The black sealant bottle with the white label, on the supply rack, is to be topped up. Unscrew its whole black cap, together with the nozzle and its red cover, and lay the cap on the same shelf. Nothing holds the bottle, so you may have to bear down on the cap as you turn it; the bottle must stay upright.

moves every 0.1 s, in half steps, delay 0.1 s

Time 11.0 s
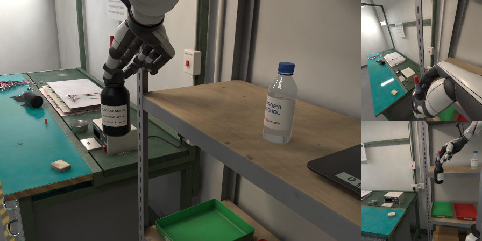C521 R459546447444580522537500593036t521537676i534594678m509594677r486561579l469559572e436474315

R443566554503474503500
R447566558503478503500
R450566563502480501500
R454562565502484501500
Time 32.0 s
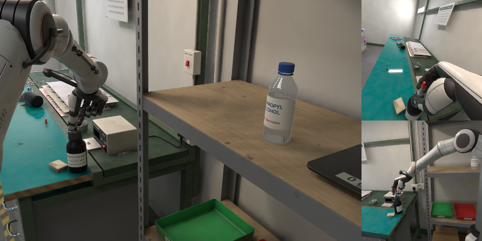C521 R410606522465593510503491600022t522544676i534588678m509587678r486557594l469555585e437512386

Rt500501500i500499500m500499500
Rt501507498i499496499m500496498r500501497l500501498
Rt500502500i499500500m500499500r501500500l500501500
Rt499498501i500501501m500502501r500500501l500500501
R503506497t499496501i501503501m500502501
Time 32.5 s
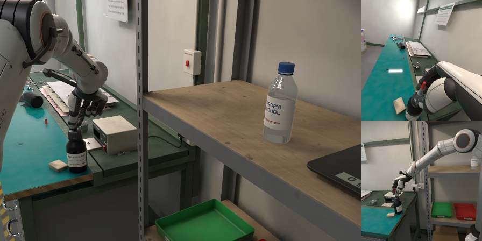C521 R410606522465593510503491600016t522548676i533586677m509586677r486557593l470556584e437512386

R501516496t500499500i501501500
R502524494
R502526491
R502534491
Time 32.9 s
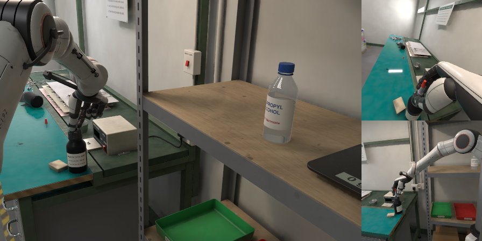C521 R410608522465593511503489599020t521546676i534587678m509586677r486557594l469556585e437513387

R502542488m500501502
Rm499502503
R502540488
Rm499503504
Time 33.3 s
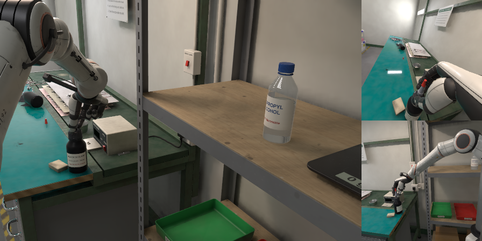C521 R411609523465593513503488599019t522546676i534587678m509586675r486557594l469556585e437513387

Rm499503505
R500542487493498499500t499499501
R499544489492492494500m499504506
R496550489490486490500
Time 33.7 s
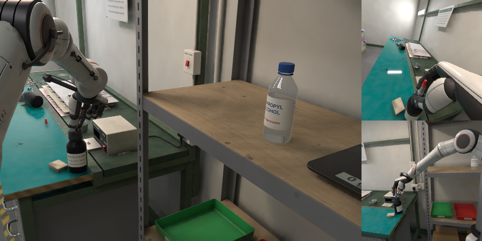C521 R411609523467594512500487599019t522546677i534587678m509585676r486557594l469556585e436514387

Rm499506506
R499550489493496499500
Rt497500500m500508507
Rm500509507
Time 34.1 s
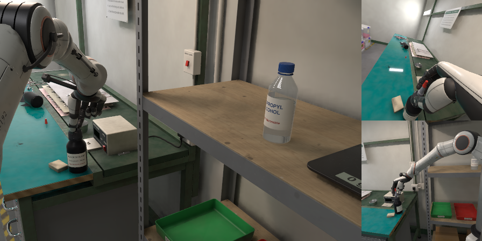C521 R410609523470595511495488599019t523546677i534587678m508584676r486557594l469556585e436515388

R500552487492498501500t496500500m500510507
R497554487491492495500m500511507
R496556489489486491500
R496556489489488494500t496499500m500512508
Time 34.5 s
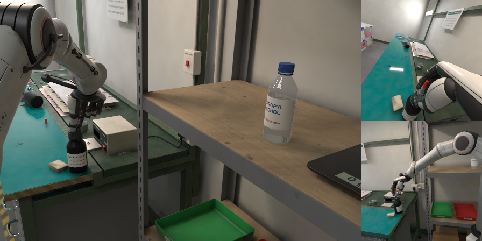C521 R410609523474596508490489599018t523546677i534587678m508583676r486557594l469556585e436516389

R499556489t495499499m500513508
Rm500515508
hold
R500558487492498501500t495499500m501517509
R497560487491490495500m501518509
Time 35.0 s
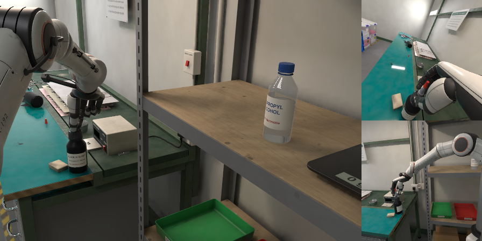C521 R410609523476597508488489599018t522546676i534587678m508583676r486557594l469556585e436516389

R497564487489484491500m501518509
R497564487489488494500t495498501m501519509
Rt495497501m501520509
hold
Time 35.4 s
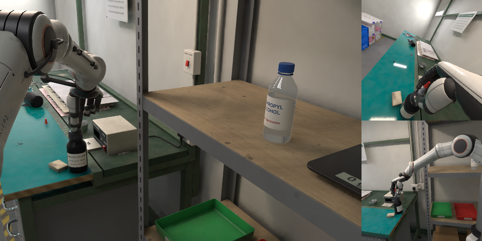C521 R410609523481598505480491598016t522548676i534587678m509584676r486557594l469556585e436518390

Rm501521509
R499562489t494495501
R499548492
R499532492t495494501m501521509
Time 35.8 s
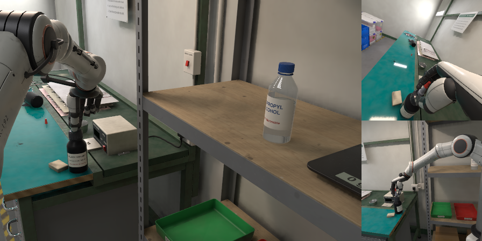C521 R411609523481598505480492598017t519548676i534587678m509585677r486557594l469556585e436518390

R499516494t496494501m501521509
R499504494t499493501i500503500m501523508
R498498496t504493500i499508500m501526505
R500496497t505501500i499500500m501516504
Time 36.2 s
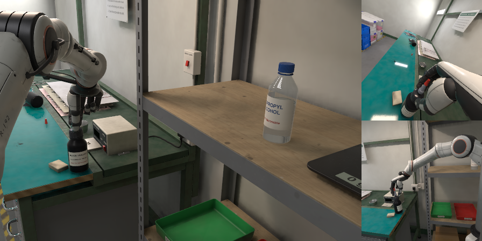C521 R411608523481598502480494598039t518539677i534592678m510607684r486557594l469556585e436518390

R500492497t503498499i499504500m500498497
Rt501493500i500507500m499493496
Rt501486500i500513500m499499495
Rt501488500i500511500m500502496
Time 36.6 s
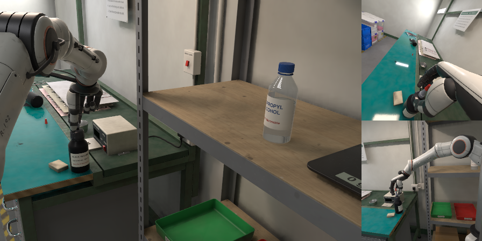C521 R410607523480598501480494598050t521532677i533601678m509606680r486557594l469556585e436518390

R503500497
Rt500497500m500501499
hold
hold
R500504497502494494500
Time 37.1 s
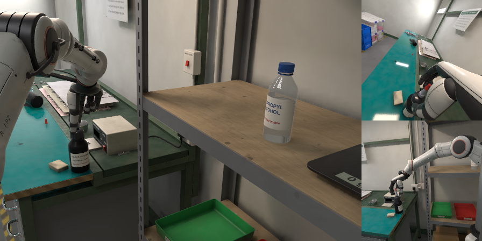C521 R410607523480598501480494598062t521525677i533608678m509608678r486557594l469556585e436518390

R498508499502490488500
R497510497501488486500
R497506497501490486500
R498504496502494491500
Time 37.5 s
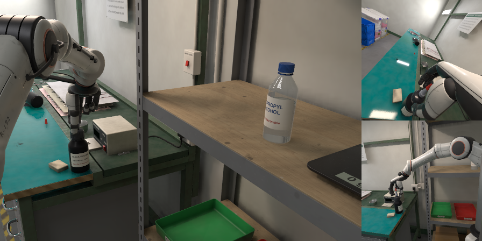C521 R410609523488599501472496596062t521525677i533608678m509608678r486557594l469556585e434520391

R500500497
hold
hold
R506500499t500504500i500497500m500497500
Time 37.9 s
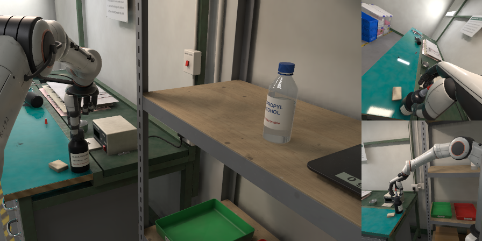C521 R410609523491600502470496595062t521525677i533608678m509608678r486557594l469556585e434520391

R510500500t500509500i500492500m500492500
R510500500t500513500i500488500m500488500
Rt500502500i500497500m500497500
Rt500507498i500496499m500497499r500500498l501500499
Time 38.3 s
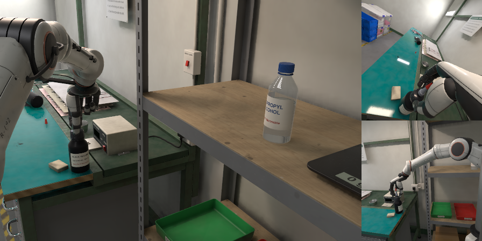C521 R412610523491600502470496595042t522535677i533598678m509598678r486557594l469556585e435521392

Rt500501500i500497500m500497500r501500500l501500500
Rt500503500i500496500r500500501
Rt500502500i500497500m500496500r500500501
Rt500508498i500496499m500496499r500500498l500500499
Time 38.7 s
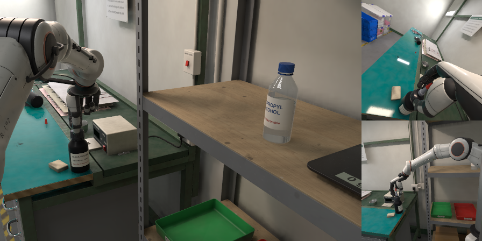C521 R412610523491600502470496595036t522538676i533594678m509595678r486557594l470556585e435521391

Rt500501500i500499500m500499500r500500499l500499500
Rt500502500i500499500m500498500l500500499
R501500496t501507499i500496500m500495499r500500496l501501496
R501506496i500496499l501501496
R502510494t500504499m500497499r500500496l501501496
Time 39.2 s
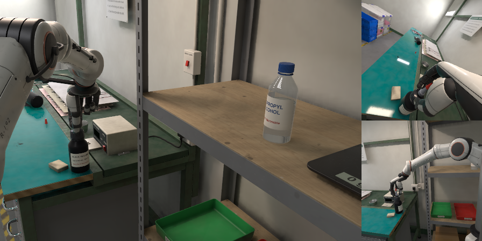C521 R412610523491600502470495595026t522544675i533590678m509593678r486557590l470556582e435520391

R501512493t499500500i500501500r500500496l501501497
Rt499498500i500503500m500498499r500501496l500501497
R501510496t499497501i500503501l500501497
Rt500496501m500499500r499502499l500500499
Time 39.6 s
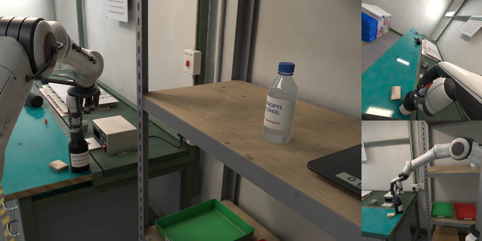C521 R412610523491600502470495595027t522544675i533591677m509594677r486558585l470557577e435520391

R501508496t500498501m500498500l500500501
R501502496
R501496498t499498501m500499500
R501496498t499495501i500503500m500502500r500499502l501499502
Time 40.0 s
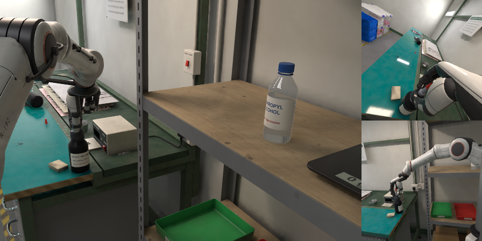C521 R412610523491600502470496595028t522543676i533592678m509593678r486559585l469558578e435521392

Rt499490501i500508500m500507500r500500503l501498504
Rt500488500i500511500m500510500r500501505l501498504
Rt500491500m500508500r500501504l501498504
Rt500495500r500500503l500500503
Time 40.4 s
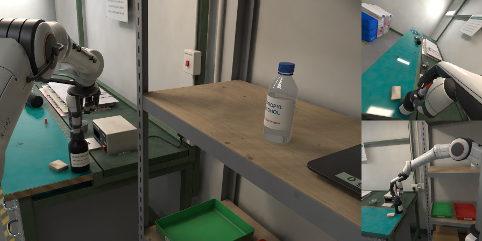C521 R412610523491600502470496595048t521532676i533602678m509602678r486559590l470555582e435521392

Rr500499502
hold
Rr500499501
R501502498r500499501
R503508500t500503500i500498500m500497500r500499501
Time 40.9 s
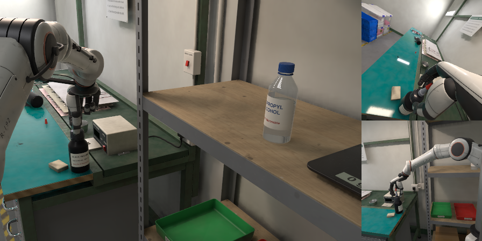C521 R412610523491600502470496595054t521529677i533604678m509604678r486558593l469555584e435521392

Rt500509500i500492500m500492500
R501500498t500512500i500489500m500488500
Rt500511500i500488500m500489500
Rt501504499i500499499m500499499r500500499
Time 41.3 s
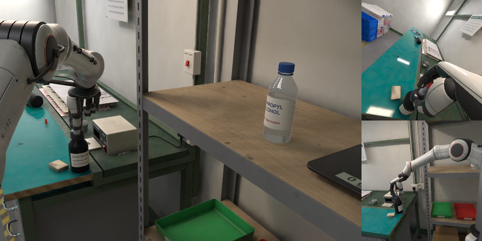C521 R412611524491600502470496595035t521537677i534593678m509594679r486557594l469555584e435522392

Rt502514496i499498498m499496497r500501496l501501497
Rt502524492i499494497m499491495r500500496l501501496
Rt502523493i499491498m499489496r500500496
R503500497t502523493i499488497m500486495r500500496l501501497
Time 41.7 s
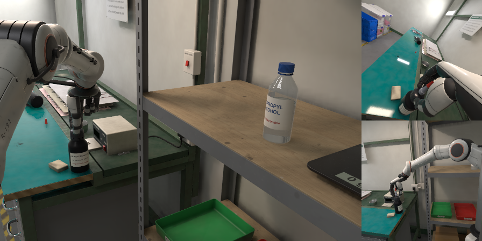C521 R412611524491600502470496595032t522541676i533594677m509596677r486557589l470556581e435522392

R502508494r500500496l501501497
R504518493502500501500t500516496i499491498m500489497r500501496l500501497
R502518494t500517495r500501496l500501497
Rt501521494i498491498m499488496r500501496l500501497
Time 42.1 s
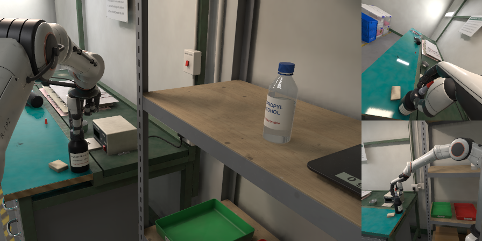C521 R412611523490599503470494595032t522540676i534593677m509595677r486558584l470558576e435521392

Rt501524493i498490497m499487495r499501496l500501497
Ri498490498l500501497
R502518494r499502498
R501526493500500497500
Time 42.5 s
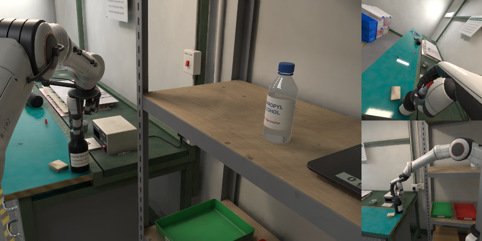C521 R412611524490599503470494595032t522540676i533593677m509594677r486559580l469559573e435521392

R500534490
R500534490
R500534490497500497500
hold
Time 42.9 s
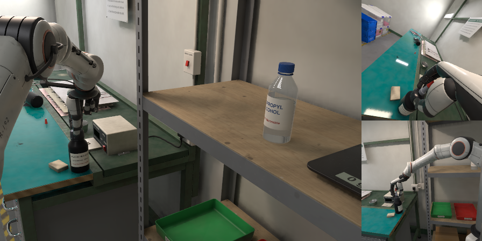C521 R412611523491599505470492595032t521540676i533593677m509594677r485560580l469559573e435520391

hold
R500540490496494499500
R502546488497488500500
R502548488
